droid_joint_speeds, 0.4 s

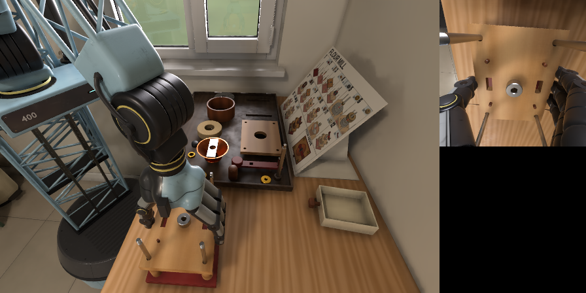R joints 5 37 7 108 -10 34 -23, 698 -3 938, 2 -3 -100, 84 54 0, 134, tips 0 -77 177, 30 81 179, 0 81 179, -30 80 179. Torso joints 555. Camera 912 -141 1364, -46 60 -66, 81 59 -3

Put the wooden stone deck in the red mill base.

[0.00, 0.02, 0.00, 0.00, 0.00, -0.01, 0.00, 0.22, 0.000, 0.000, 0.000, 0.000, 0.000, 0.000, 0.000, 0.000, 0.000, 0.000, 0.000, 0.000, 0.000]
